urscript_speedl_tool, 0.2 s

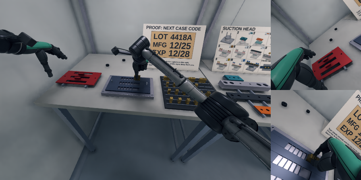R 13 323 487, 0 100 0, 12 0 99, 1, tips 15 36 125, 16 60 125, 7 45 63, -10 43 56, -22 42 51. L -356 222 415, 3 97 24, -10 24 -97, 96, tips 15 12 123, 21 -106 124, 4 -106 125, -13 -107 122, -28 -104 102. Base. Camera 372, 1 67 74, 100 -1 0

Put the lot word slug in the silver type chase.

speedl(in_tool([-0.001, -0.001, 0.027, 0.00, 0.00, 0.00]), a=5) # right
rq_move(255) # right
set_thumb([0.000, 0.000, 0.000]) # right
set_index([0.000, 0.000, 0.000]) # right
set_middle([0.000, 0.000, 0.000]) # right
set_ring([0.000, 0.000, 0.000]) # right
set_little([0.000, 0.000, 0.000]) # right
speedl(in_tool([0.000, 0.000, 0.000, 0.00, 0.00, 0.00]), a=5) # left
rq_move(0) # left
set_thumb([0.000, 0.000, 0.000]) # left
set_index([0.000, 0.000, 0.000]) # left
set_middle([0.000, 0.000, 0.000]) # left
set_ring([0.000, 0.000, 0.000]) # left
set_little([0.000, 0.000, 0.000]) # left
set_base([0.000, 0.000, 0.00])
